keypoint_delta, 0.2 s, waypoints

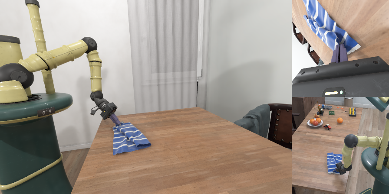R -184 306 731, 61 71 -35, -62 70 36, 3. Camera 339, -1 21 98, 100 5 0

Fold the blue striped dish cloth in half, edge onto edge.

R496507504502494493497501497
